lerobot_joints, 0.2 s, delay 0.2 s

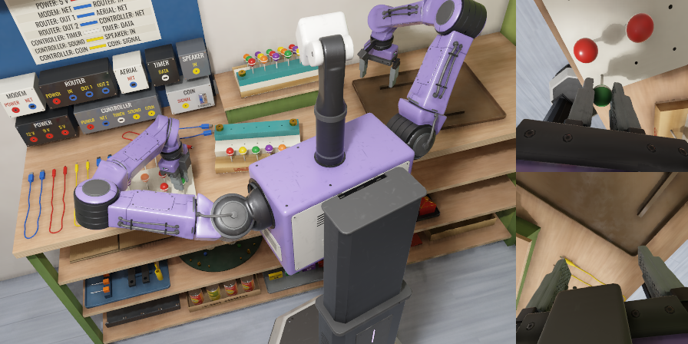R joints 170 34 -13 106 -15 -70 81, 441 -439 171, 0 0 -100, -90 -44 0, 94. L joints 124 63 49 118 73 90 65, 443 272 81, 0 0 -100, 68 -73 0, 24. Torso joints 706. Base. Camera -591 426 1159, 64 -25 -73, -46 -89 -9
{"right_j1.pos": 169.5, "right_j2.pos": 33.7, "right_j3.pos": -13.1, "right_j4.pos": 105.7, "right_j5.pos": -15.2, "right_j6.pos": -69.7, "right_j7.pos": 81.1, "right_grip.pos": 100, "left_j1.pos": 124.5, "left_j2.pos": 63.2, "left_j3.pos": 49.4, "left_j4.pos": 118.1, "left_j5.pos": 72.7, "left_j6.pos": 89.7, "left_j7.pos": 64.8, "left_grip.pos": 26, "t1.pos": 705.7, "forward.pos": 0.0, "left.pos": 0.0, "turn_left.pos": 0.0}

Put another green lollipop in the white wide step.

{"right_j1.pos": 169.5, "right_j2.pos": 33.6, "right_j3.pos": -13.0, "right_j4.pos": 105.6, "right_j5.pos": -15.2, "right_j6.pos": -69.7, "right_j7.pos": 81.2, "right_grip.pos": 100, "left_j1.pos": 128.4, "left_j2.pos": 63.5, "left_j3.pos": 50.2, "left_j4.pos": 117.9, "left_j5.pos": 74.1, "left_j6.pos": 94.3, "left_j7.pos": 61.9, "left_grip.pos": 20, "t1.pos": 705.6, "forward.pos": 0.0, "left.pos": 0.0, "turn_left.pos": 0.0}
